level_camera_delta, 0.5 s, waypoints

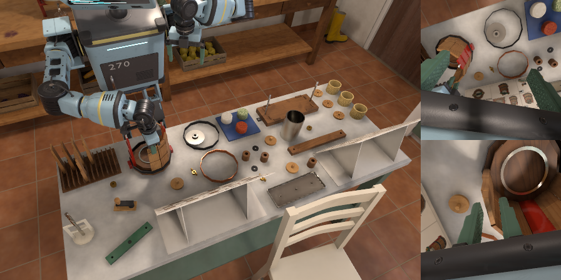R -209 928 704, 0 100 0, -46 0 89, 24. L -74 665 941, 0 100 0, 99 0 -12, 110. Base. Camera 1094, 2 78 63, 100 -3 0

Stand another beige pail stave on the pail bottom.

R449439507500469500500 L500500500
